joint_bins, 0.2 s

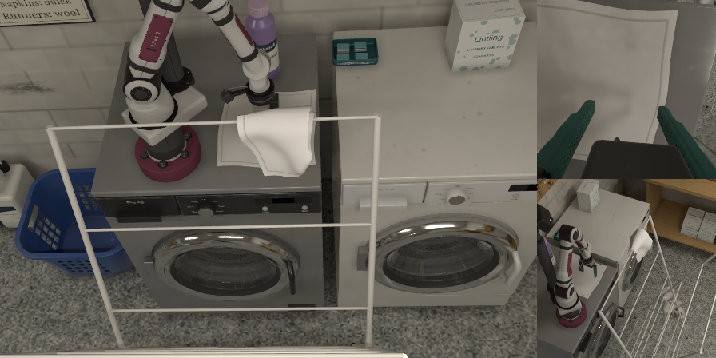R joints -49 22 138 -6 24 -1, 172 198 912, 0 0 -100, 70 -72 0, 78. Camera 947 -393 2106, -46 34 -82, 69 72 -8

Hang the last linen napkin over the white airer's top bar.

130 148 130 136 101 133 248
